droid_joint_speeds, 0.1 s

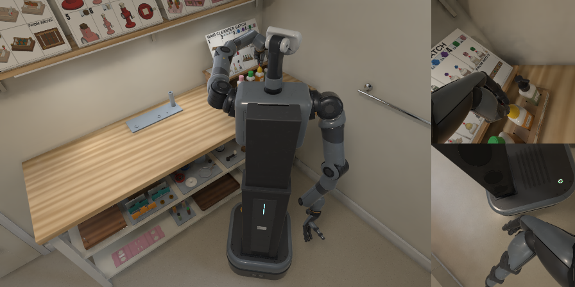R joints -22 20 -50 46 29 -41 -19, -119 -298 467, -80 -39 -46, 23 52 -82, 96, tips 17 -13 122, 29 106 123, 6 107 125, -18 107 121. L joints 93 29 -90 40 -99 54 -134, 777 56 1054, 3 -2 -100, -99 -15 -3, 1, tips 17 -37 123, 24 -52 124, 6 -57 124, -13 -42 58. Torso joints 705. Base. Camera -820 47 1896, 69 16 -70, 15 -99 -8

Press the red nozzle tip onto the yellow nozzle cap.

[0.00, 0.00, 0.00, 0.00, 0.00, -0.01, 0.00, 0.00, 0.000, 0.000, 0.000, 0.000, 0.000, 0.000, 0.000, 0.000, 0.000, 0.000, 0.000, 0.000, -0.03, -0.02, -0.01, -0.02, -0.01, -0.03, 0.00, 1.00, 0.010, -0.060, -0.030, 0.000, 0.030, -0.020, 0.000, 0.037, -0.025, 0.000, 0.000, 0.000, 0.000, 0.000, 0.000, 0.00]
